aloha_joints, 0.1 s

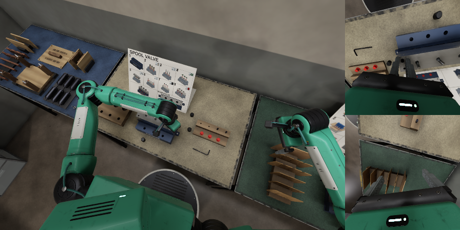R joints 104 74 -90 109 -82 102 107, 507 -436 231, 0 0 -100, 95 32 0, 110. L joints 89 26 -87 118 91 -93 -114, 450 33 136, 0 0 -100, 44 90 0, 18. Torso joints 591. Base. Camera 209 -113 942, 36 18 -92, 31 -95 -7
[1.556, 0.449, -1.514, 2.054, 1.581, -1.618, -1.997, 0.16, 1.822, 1.289, -1.571, 1.895, -1.430, 1.775, 1.862, 1.00, 0.591, 0.000, 0.000, 0.000]

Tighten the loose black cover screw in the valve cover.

[1.543, 0.449, -1.523, 2.057, 1.564, -1.610, -1.523, 0.16, 1.809, 1.293, -1.578, 1.902, -1.440, 1.758, 1.862, 1.00, 0.600, 0.000, 0.000, 0.000]
